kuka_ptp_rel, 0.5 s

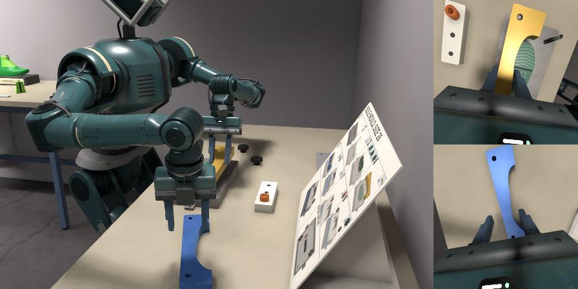R joints 74 60 -67 71 -91 100 -110, 497 -434 85, -9 15 -98, 87 49 0, 55. L joints 69 8 -72 100 -112 89 10, 395 -99 84, 8 -31 -95, -97 -24 0, 32. Torso joints 375. Base. Camera 869 -1013 484, -44 84 -33, 89 46 -2

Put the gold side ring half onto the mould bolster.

L: PTP_REL {A1 -0.73, A2 -0.27, A3 -1.13, A4 -0.77, A5 -0.92, A6 -0.57, A7 0.04}
L: GRIP(0.0)
